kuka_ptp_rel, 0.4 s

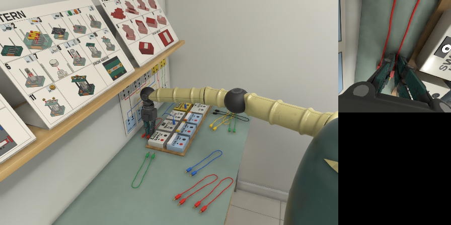R joints 87 3 83 32 101 84 88, 1012 7 842, -6 10 -99, -86 -51 0, 11. Torso joints 604. Base. Camera 14 616 1647, 69 -52 -51, -63 -77 -6

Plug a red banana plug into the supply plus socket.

PTP_REL {A1 3.55, A2 0.99, A3 -1.60, A4 4.71, A5 -1.80, A6 1.35, A7 2.36}
GRIP(0.4)
